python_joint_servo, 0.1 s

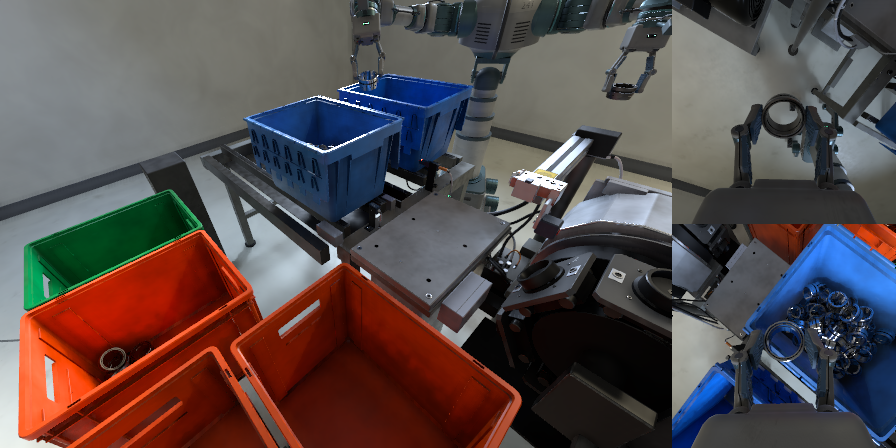R joints 108 48 -89 70 -86 69 7, 700 -336 1043, 50 20 -84, 28 -96 -6, 53. L joints 107 61 -88 111 89 -91 50, 503 299 979, 21 0 -98, 0 -100 0, 53. Torso joints 279. Base. Camera 1518 -85 1212, -70 -33 -63, -38 92 -6
right.servo_j([1.887, 0.839, -1.556, 1.213, -1.500, 1.211, 0.122])
right.gripper.move(0.053)
left.servo_j([1.863, 1.073, -1.542, 1.935, 1.562, -1.583, 0.866])
left.gripper.move(0.053)
torso.move(0.279)
base.move(0.000, 0.000, 0.000)

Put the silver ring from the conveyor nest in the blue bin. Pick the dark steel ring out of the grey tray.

right.servo_j([1.894, 0.846, -1.591, 1.195, -1.563, 1.230, 0.247])
right.gripper.move(0.044)
left.gripper.move(0.044)
